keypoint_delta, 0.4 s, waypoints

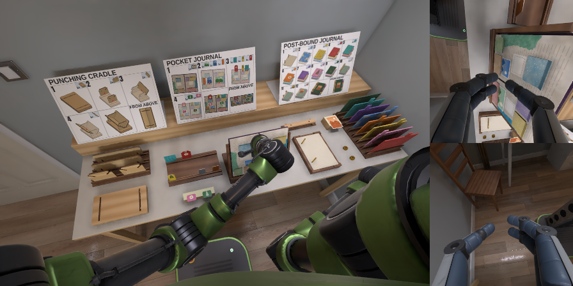R 587 706 65, 13 71 -69, -99 4 -15, 21, tips 0 -20 145, 12 18 147, -12 18 146. L 162 700 363, 1 99 16, -24 -15 96, 12, tips 0 15 146, 12 -14 147, -12 -14 146. Base. Camera 1704, 0 85 53, 100 0 0

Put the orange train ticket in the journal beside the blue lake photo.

R500500500t500500500i500500500m500500500 L426510496503504489505500480t500501500i500499500m500499500 B500500500
